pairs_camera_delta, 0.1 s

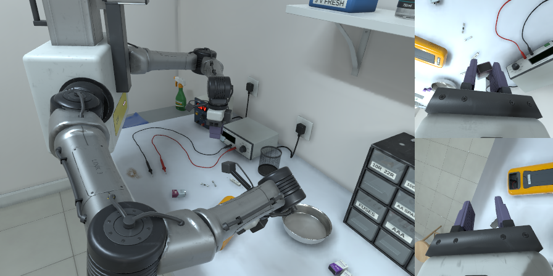R 40 198 696, -63 54 56, 47 -31 83, 42. L 32 -19 1076, -3 87 50, 27 -47 84, 28. Base. Camera 1470, 4 -87 -50

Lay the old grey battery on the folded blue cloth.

R: position x=+0 y=+0 z=+1 rotation rx=+0.0 ry=+0.0 rz=-0.1 | L: position x=+0 y=-1 z=+1 grip=-27 | base forward=-11 left=+22 turn_left=+6.1
